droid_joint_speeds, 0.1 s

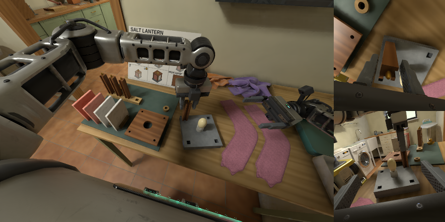R joints 57 50 -74 55 -17 101 -111, 437 -236 142, -28 96 -1, 96 28 0, 110. L joints 90 16 -94 94 89 -87 96, 420 7 127, 0 1 -100, 30 -95 -1, 40. Torso joints 463. Base. Head 14 52. Camera 113 18 470, 60 15 -79, 24 -97 0

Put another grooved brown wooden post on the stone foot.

[0.10, 0.15, 0.03, 0.26, 0.06, -0.09, 0.18, 0.00, 0.40, 0.00, 0.15, 0.00, 0.40, -0.23, -0.02, 0.63, -0.083, 0.000, 0.000, 0.00, 0.00, 0.00]
